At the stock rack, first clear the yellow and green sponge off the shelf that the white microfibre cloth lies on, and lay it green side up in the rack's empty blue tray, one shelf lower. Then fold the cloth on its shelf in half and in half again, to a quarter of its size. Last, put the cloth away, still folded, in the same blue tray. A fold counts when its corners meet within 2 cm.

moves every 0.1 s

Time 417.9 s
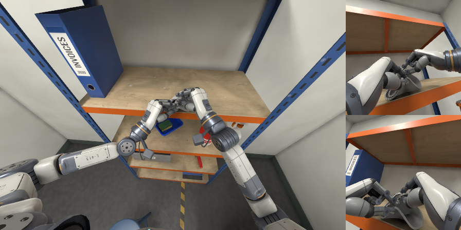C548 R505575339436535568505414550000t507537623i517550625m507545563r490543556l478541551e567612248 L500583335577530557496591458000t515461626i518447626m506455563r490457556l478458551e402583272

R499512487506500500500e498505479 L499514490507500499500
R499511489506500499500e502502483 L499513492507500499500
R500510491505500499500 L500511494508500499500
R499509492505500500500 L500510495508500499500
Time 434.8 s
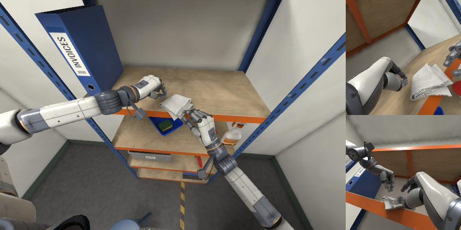C548 R511587326437512576502402518005t515533624i516562625m506544574r490540566l479539559e576610231 L488578353542576549450565442000t514460624i517449626m507455564r490458557l478459552e397554281

R511502496 L504504471507496494500t501511500i499487501m500501507r500501506l501501506
R514503495 L506506462510494491500t501516500i499481501m500501508r500500505l500500505e493528482
R516503495 L509508461512493490500i499484500r500500503l500501503e499529487
R516504495 L515511467512493491500r500500502l500500502
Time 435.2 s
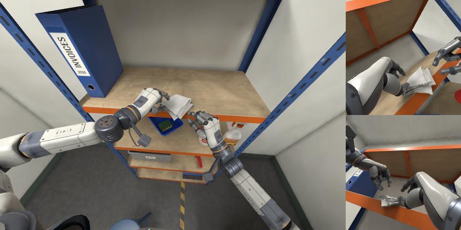C548 R517588324437512576502402517005t515533624i516562625m506544574r490540566l479539559e581607228 L491581338546564562463577449015t515474624i516432626m507457573r490459563l479460557e395565275

R516504495 L519515476511494492500i499497499r500500502
R516504495 L521519481510494493500r500500502l500500502
R515503495 L521520486508495495500i499500500
R512502496 L519516492505497497500r500501501
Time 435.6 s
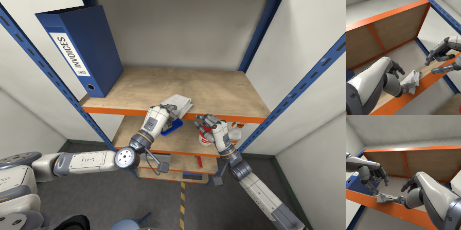C548 R523589322436512576502402518005t515533624i516562625m506544574r490540566l479539559e585603225 L498587330546550573474586457019t515477624i515429625m507457574r490459565l478461559e404582276

R508502497 L514512499503499499500
R504501499 L508507501t500499500
L502502500500500500500
R500500500 L500500500
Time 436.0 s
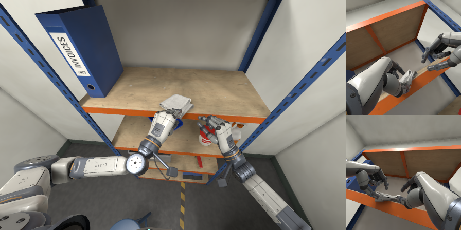C548 R526590321436512576502402518005t515533624i516562625m506544574r490540566l479539559e586602224 L503591329545547576476589460018t515476624i515429626m507457574r490460566l478461560e408587277

hold
L501500501
L503499506
L505498511
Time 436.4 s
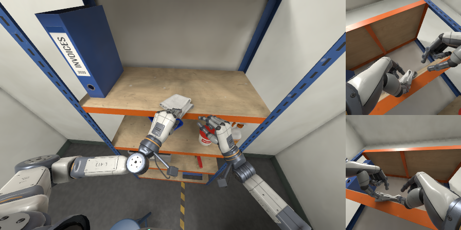C548 R526590321436512576502402518005t515533624i516562625m506544574r490540566l479539559e586602224 L504591330545547576476588460018t515476624i515429626m507457574r490460566l478461560e408587277

L505497511
L503495510
L500493509i500501500
L498491508e498491506
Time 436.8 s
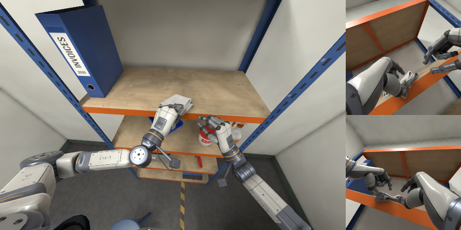C548 R526590321436512576502402518005t515533624i516562625m506544574r490540566l479539559e586602224 L505589334545547576476588460018t515476624i515430626m507457574r490460566l478461560e410587280

L496490507
L496491507
L496493508
L496494508
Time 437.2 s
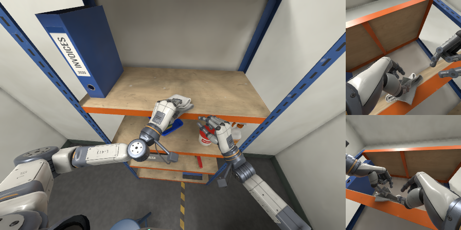C548 R526590321436512576502402518005t515533624i516562625m506544574r490540566l479539559e586602224 L504585338545547576476588460018t515476624i515430626m507457574r490460566l478461560e409583281

hold
hold
hold
hold
L500500500
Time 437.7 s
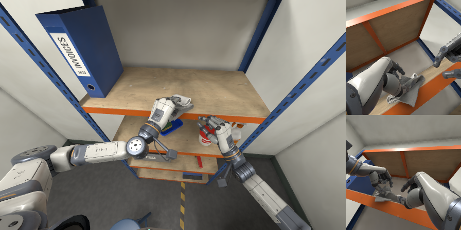C548 R526590321436512576502402518005t515533624i516562625m506544574r490540566l479539559e586602224 L503585339545547576476588460018t515476624i515430626m507457574r490460566l478461560e408583281

L500499500499500501500
L500497500495500503500
L499494500492500505500
L499493501490500507500
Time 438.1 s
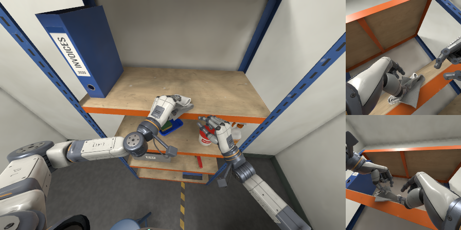C548 R526590321436512576502402518005t515533624i516562625m506544574r490540566l479539559e586602224 L503583339542555572472583452018t515476624i515430626m507457574r490460566l478461560e408580283

L499493503488501507500
L499494504488501507500
L499496504489500507500
L500498502493500504500
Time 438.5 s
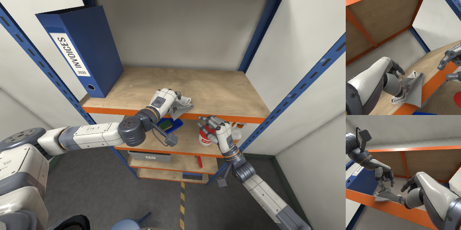C548 R526590321436512576502402518005t515533624i516562625m506544574r490540566l479539559e586602224 L502581340537570561464572440018t515476624i515430626m507457574r490460566l478461560e408571288

hold
hold
hold
L499498499499500501500
L499496498498500502500
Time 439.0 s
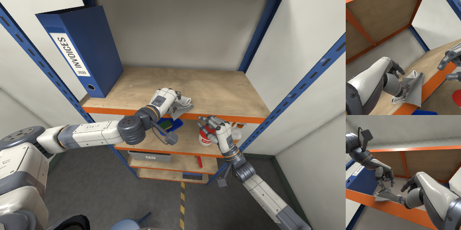C548 R526590321436512576502402518005t515533624i516562625m506544574r490540566l479539559e586602224 L502581340536571560464570439018t515476624i515430626m507457574r490460566l478461560e408570289

L499494497498500502500
L499494497497500502500
hold
hold
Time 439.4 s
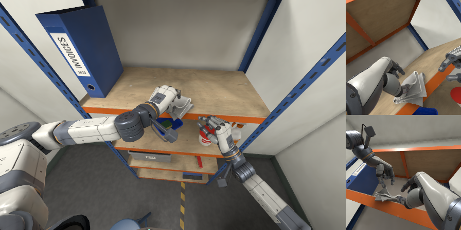C548 R526590321436512576502402518005t515533624i516562625m506544574r490540566l479539559e586602224 L502579339534574558462567436018t515476624i515430626m507457574r490460566l478461560e408568290

hold
hold
hold
hold
L500504494505500496500
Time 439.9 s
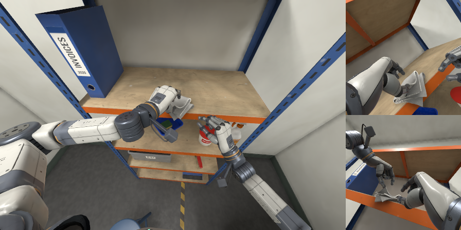C548 R526590321436512576502402518005t515533624i516562625m506544574r490540566l479539559e586602224 L502579339535573559463568437018t515476624i515430626m507457574r490460566l478461560e408568290

L499508487511500493500e494520486
L499510483514500492500e496524483
L500510483514500491500e498526482
L502512484514499491500e501528482
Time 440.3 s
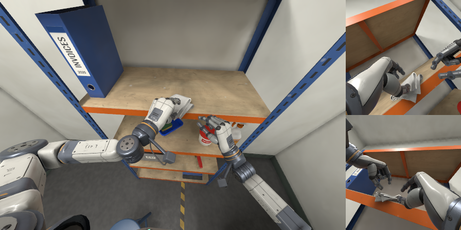C548 R526590321436512576502402518005t515533624i516562625m506544574r490540566l479539559e586602224 L502583332543556571472583452017t515476624i515430626m507457574r490460566l478461560e406577283

L502513487514499491500
L502514490515500491500
L502514492514500492500
L502511496513500493500
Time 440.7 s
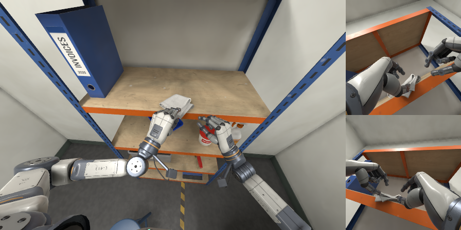C548 R526590321436512576502402518005t515533624i516562625m506544574r490540566l479539559e586602224 L503588328548534581483594470017t515476624i515430626m507457574r490460566l478461560e408588276

L502508500511500494500
L502505501506500496500
hold
hold
hold
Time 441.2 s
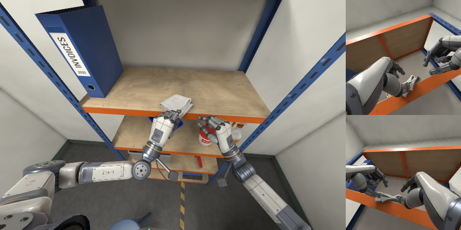C548 R526590321436512576502402518005t515533624i516562625m506544574r490540566l479539559e586602224 L504590328550526583487597477017t515476624i515430626m507457574r490460566l478461560e410591275

R490500502503500500500t500498500i499502500 L490495502497503502500
R480500503505500499500 L481491503494505504500
R475500505506500499500t500498500 L478490503494506505500
R476501506505500499500 L481492502495505504500
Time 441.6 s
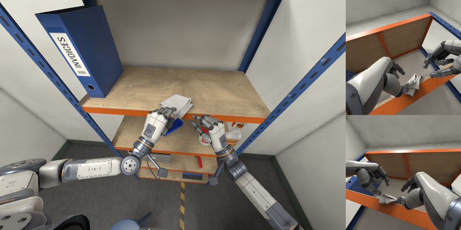C548 R519590322437508577501401512008t515531624i515563625m506544574r490540566l479539559e582606227 L498587329553533578481594472017t515476624i515430626m507457574r490460566l478461560e402583273

R480501508503500500500 L489495501496503503500
R485501510
R488501512
R489501513
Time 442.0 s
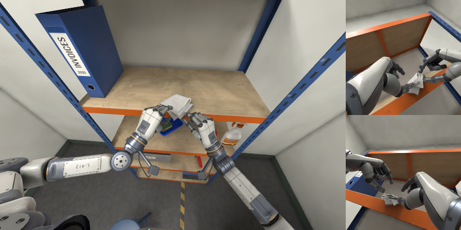C548 R512590327437506577501400509008t515530625i515563625m506544574r490540566l479539559e576610233 L495586329554538575478593469017t515476624i515430626m507457574r490460566l478461560e398578271

R490501511
R492500509
R493500508
R494501508
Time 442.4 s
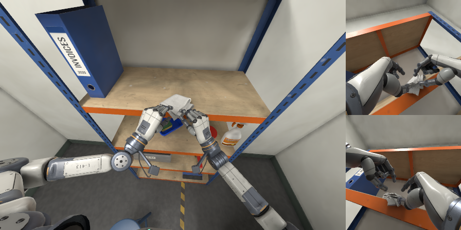C548 R508591331437506577501400509008t515530625i515563625m506544574r490540566l479539559e573611237 L495586329554538575478593469017t515476624i515430626m507457574r490460566l478461560e398578271

R496500505
hold
hold
hold
R500501501t500506500i501495500
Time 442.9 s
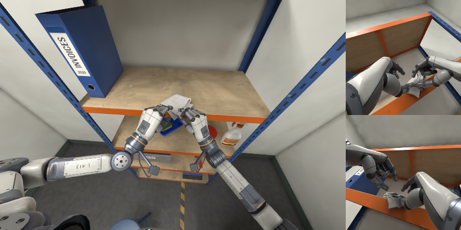C548 R507591332437506577501400509008t515530625i515563625m506544574r490540566l479539559e572611239 L495586329554538575478593469017t515476624i515430626m507457574r490460566l478461560e398578271

R500502502
Rt500506500i501495500
Rt500505500i500495500
R500500500t500505500i500495500
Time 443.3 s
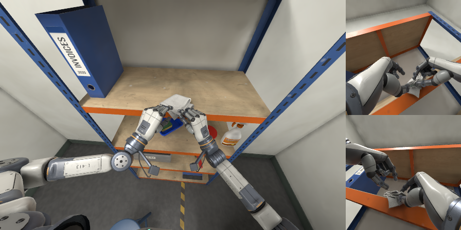C548 R508591333437506577501400509000t515537625i516557626m506544574r490540566l479539559e572611239 L495586329554538575478593469017t515476624i515430626m507457574r490460566l478461560e398578271

Rt500505500i500495500
Rt500506500i501494500
Rt500508499i501493499
Rt500509499i501492498
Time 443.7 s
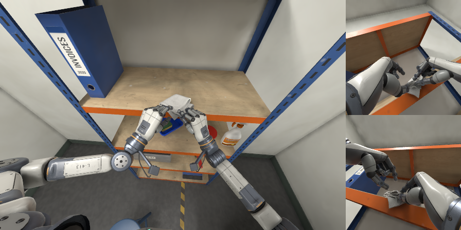C548 R508591333437506577501400509000t515538626i516555627m506544574r490540566l479539559e572611239 L495586329554538575478593469017t515476624i515430626m507457574r490460566l478461560e398578271

R500499500499500500500t500508497i501492498
R501495501494500500500t501514495i503484495m500500498r500500498l500501498
R501491501489500501500t502521493i504479492m500500497r500500497l501500497
R501490501486500501500m500500497l501500497
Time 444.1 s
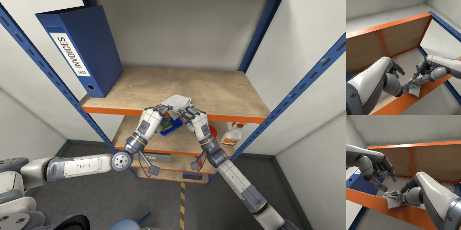C548 R508589333437512576502402517000t515539626i516554626m506544573r490540564l479539558e573611238 L495586329554538575478593469017t515476624i515430626m507457574r490460566l478461560e398578271

R500490502485500501500m500500497r500500497l501501497
R501489503486500501500t502521493i504480492m500500497r500500497l501500497
R501489503486500502500m500500497l500500498
R501489503485500502500m500500497r500501497l500500498
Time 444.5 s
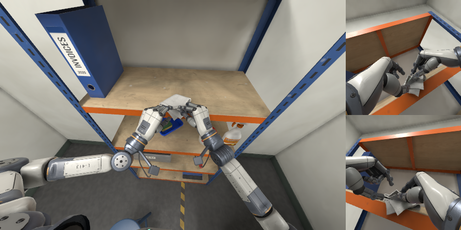C548 R508586334436527572504408538000t515540626i516554626m506544569r490540560l479539554e572612237 L495586329554538575478593469017t515476624i515430626m507457574r490460566l478461560e398578271

R500490502486500501500m500500497l500501498
R500494501492500500500m500500497r500501497l500501498
Rm500500497r500501498
Rm500500497l500501499
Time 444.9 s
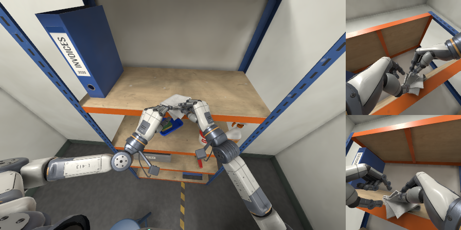C548 R508583335436536568505414550000t514540626i516554626m506544565r490541557l478540552e569613238 L495586329554538575478593469017t515476624i515430626m507457574r490460566l478461560e398578271

Rm500501498r500501499l500501499
Rr500501499
Rr500501499l500501499
Rr499501499
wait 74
L502493502495497503500
